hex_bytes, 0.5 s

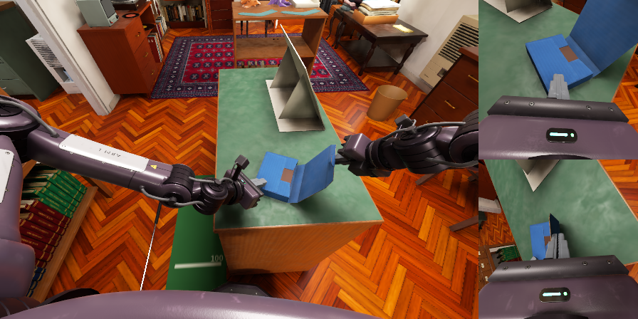R 261 412 335, -25 80 55, 82 48 -32, 1. L 63 504 318, 65 56 51, 62 -1 -78, 0. Base. Camera 548, -1 77 63, 100 1 0

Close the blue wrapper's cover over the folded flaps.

6F1587A3D7E37F57FF3A9800800800800800800FCB800800800
